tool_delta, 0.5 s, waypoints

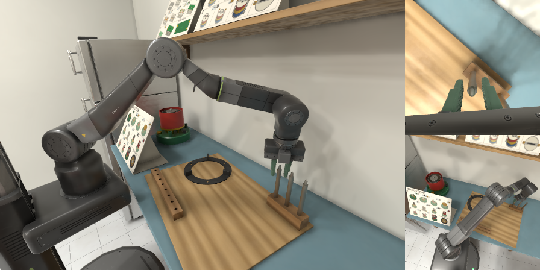R 245 368 529, 5 99 16, 96 0 -28, 29. Base. Camera 520, -2 39 92, 100 4 0

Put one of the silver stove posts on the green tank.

R500499500499500500478 B500500500
